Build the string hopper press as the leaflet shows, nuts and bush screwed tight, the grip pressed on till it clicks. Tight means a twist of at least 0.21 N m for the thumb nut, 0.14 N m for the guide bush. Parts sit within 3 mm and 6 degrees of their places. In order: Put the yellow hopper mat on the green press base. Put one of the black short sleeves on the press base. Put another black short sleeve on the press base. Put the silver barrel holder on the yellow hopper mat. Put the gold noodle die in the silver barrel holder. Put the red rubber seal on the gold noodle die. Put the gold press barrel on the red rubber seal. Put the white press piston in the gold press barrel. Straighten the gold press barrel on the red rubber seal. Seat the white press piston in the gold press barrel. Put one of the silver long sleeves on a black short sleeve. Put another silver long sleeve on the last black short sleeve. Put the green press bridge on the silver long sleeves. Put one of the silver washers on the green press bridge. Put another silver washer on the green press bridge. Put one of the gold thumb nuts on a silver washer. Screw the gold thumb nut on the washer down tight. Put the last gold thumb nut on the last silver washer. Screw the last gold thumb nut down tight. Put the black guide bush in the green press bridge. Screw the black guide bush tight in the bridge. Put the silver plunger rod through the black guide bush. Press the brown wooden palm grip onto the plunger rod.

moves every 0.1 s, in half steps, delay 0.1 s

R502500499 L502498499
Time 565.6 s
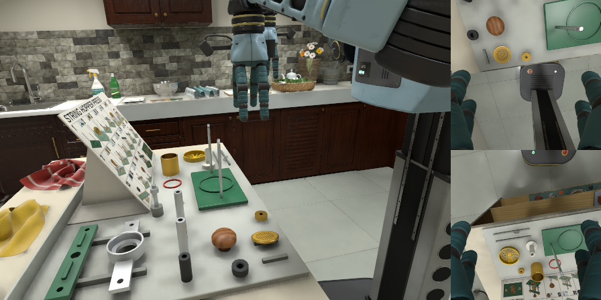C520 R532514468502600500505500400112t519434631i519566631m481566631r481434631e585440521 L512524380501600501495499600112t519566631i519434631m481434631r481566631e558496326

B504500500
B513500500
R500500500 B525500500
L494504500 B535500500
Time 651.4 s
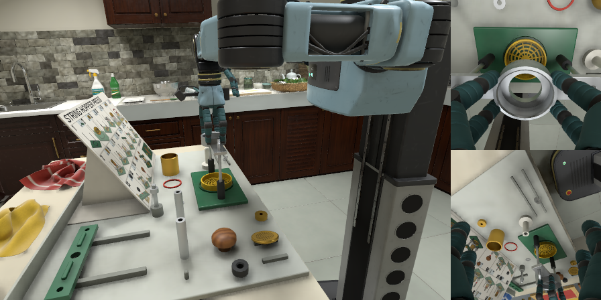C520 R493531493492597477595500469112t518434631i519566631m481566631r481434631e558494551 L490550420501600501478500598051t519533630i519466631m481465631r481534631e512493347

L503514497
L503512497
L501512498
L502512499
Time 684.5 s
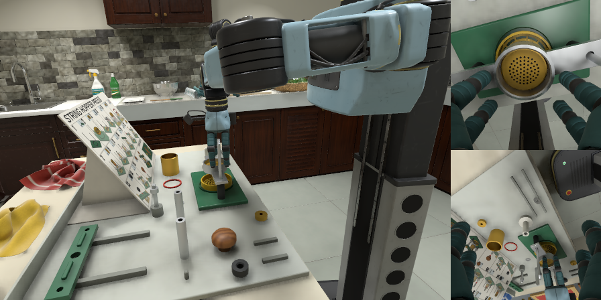C520 R493531493492597477595500469112t518434631i519566631m481566631r481434631e558493551 L494565421503600501502499600067t518541631i519458631m481459631r481540631e512501347

hold
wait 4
L504478499
L504452499501498502500
L502418499499494502500
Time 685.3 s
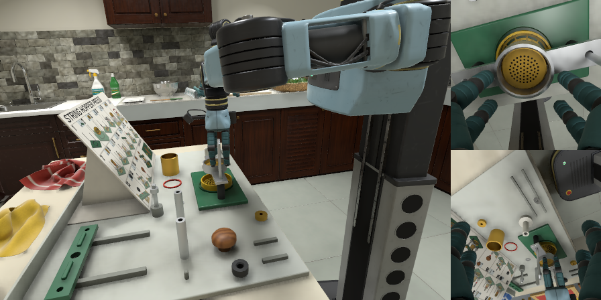C520 R493531493492597477595500469112t518434631i519566631m481566631r481434631e558493551 L495564421503600501502499600066t518541631i519459631m481459631r481541631e512500347

L502394499499492502500
L501378498498492501500
L505376495500492500500
L508392485500484500500
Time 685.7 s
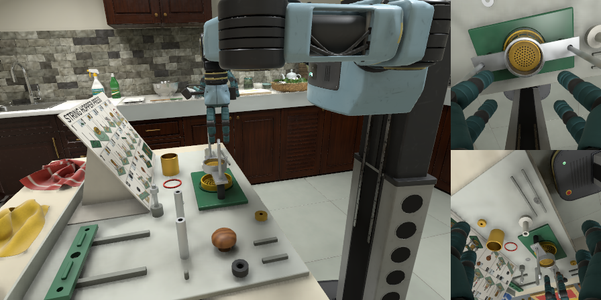C520 R493531493492597477595500469112t518434631i519566631m481566631r481434631e558493551 L494546421501600501498499600066t518541631i519459631m481459631r481541631e512493346

L513416473500476500500
L516448460498466501500
L517472450498458501500
L517486443500454500500
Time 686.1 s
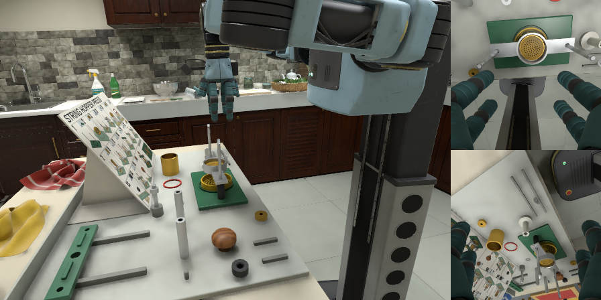C520 R493531493492597477595500469112t518434631i519566631m481566631r481434631e558493551 L497533415500600501480499598066t518541631i519459631m481459631r481541631e514486341

L519492441499454498500
L519494443499454498500
L519492443499454498500t500503500i500497500m500497500r500503500
L519492443500452500500
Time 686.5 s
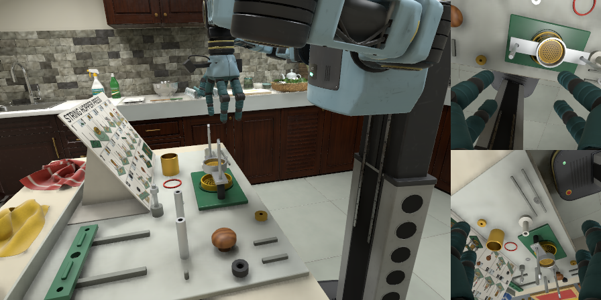C520 R493531493492597477595500470112t518434631i519566631m481566631r481434631e558493551 L499532407500600501457499590066t518541631i519459631m481459631r481541631e517485334

L521492440500452500500t500506500i500494500m500494500r500506500
L522492440498454499500
L523490442498454499500t500505500i500494500m500494500r500506500
L524490443499454498500t500504500r500505500
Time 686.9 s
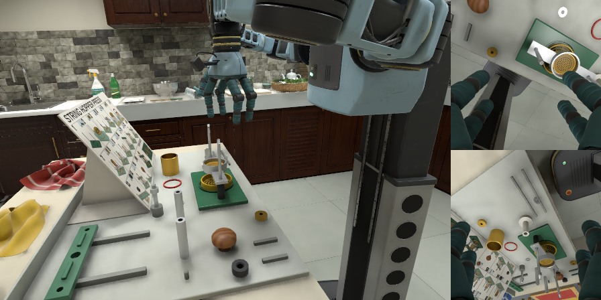C520 R493531493492597477595500469112t518434631i519566631m481566631r481434631e558493551 L503530396500600501431499573078t518547631i519453631m481453631r481547631e524485324

L522490444500454500500t500506500i500494500m500494500r500506500
L522492444499454498500r500505500
L522494444499454498500t500506500i500494500m500494500r500506500e544496458
L520496447502454499500
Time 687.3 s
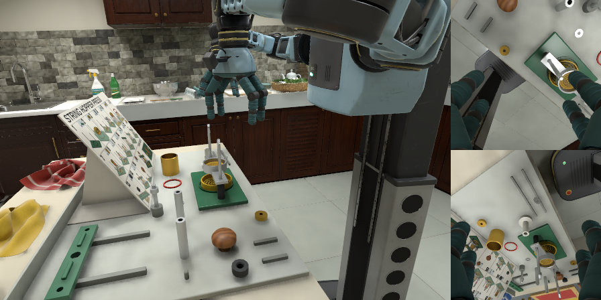C520 R493531493492597477595500469112t518434631i519566631m481566631r481434631e558493551 L506529388500600501416499554088t518553631i519448631m481448631r481552631e530485317

L518500447506454500500t500506500i500494500m500494500r500506500
L516502448510454499500
L516504448510456499500t500506500i500493500m500493500r500507500
L516504448511456501500
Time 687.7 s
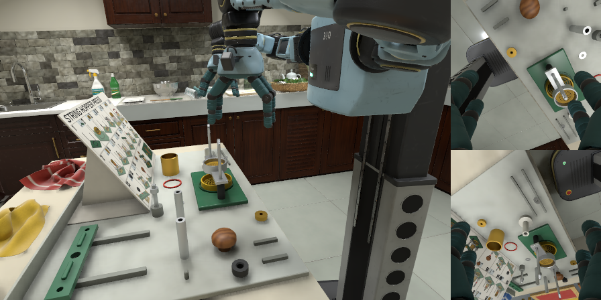C520 R493531493492597477595500469112t518434631i519566631m481566631r481434631e558494551 L509529379499600506404497529101t518559631i519442631m481442631r481558631e539486309

L516502448511456501500t500505500i500494500m500494500r500506500
L517502450511454501500
L517502450510454499500t500503500i500497500m500497500r500503500
L517502450510454499500
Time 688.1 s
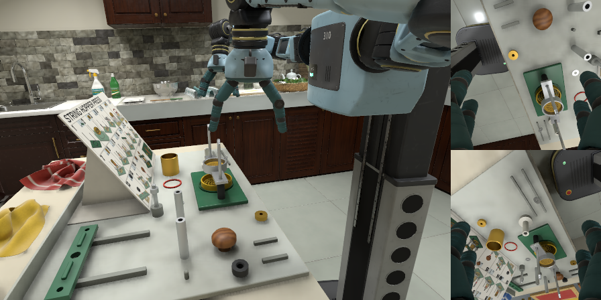C520 R493531492492597477595500469112t518434631i519566631m481566631r481434631e558494551 L512529371496599511400495503112t518565631i519435631m481435631r481565631e552489302

L517502450513456501500
L517502450513456501500
L517502450511456501500
L517502451510454499500
